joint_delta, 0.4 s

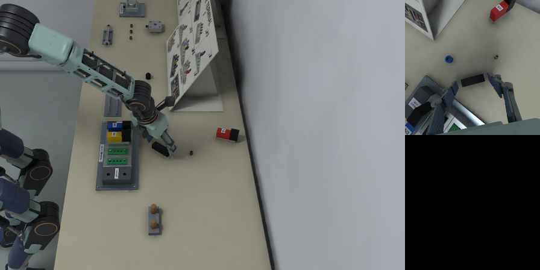R joints 57 52 35 95 -16 33 -57, 557 -227 38, 28 19 -94, 58 -82 0, 84. Torso joints 330. Camera 274 -1237 1157, 27 65 -71, 94 -32 7

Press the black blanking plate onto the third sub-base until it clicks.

R496512493500496487500500
